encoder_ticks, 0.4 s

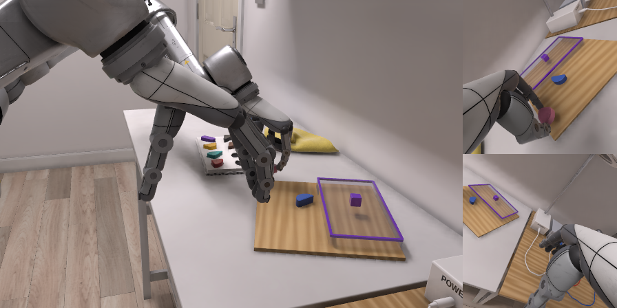R joints 61 92 -23 136 89 -90 63, 504 -329 1022, 0 0 -100, 100 0 0, 104, tips 9 -10 133, 25 112 135, 7 113 135, -11 113 131. L joints 109 59 -112 113 66 -35 66, 689 108 858, 3 -1 -100, -88 47 -4, 15, tips 15 -28 134, 17 -71 135, 7 -47 73, -10 -44 64. Torso joints 507. Base. Camera 469 -774 1235, 14 92 -37, 99 -14 2
2743,3094,1790,3599,3065,1028,2761,104,9,-10,133,25,112,135,7,113,135,-11,113,131,3290,2717,772,3331,2798,1655,2794,15,15,-28,134,17,-71,135,7,-47,73,-10,-44,64,507,0,0,2048

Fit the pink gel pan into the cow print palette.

2743,3094,1789,3599,3065,1028,2761,104,9,-10,133,25,112,135,7,113,135,-11,113,131,3329,2869,728,3356,3123,1746,2290,0,17,-48,129,20,-51,129,7,-47,69,-11,-46,60,507,0,0,2048
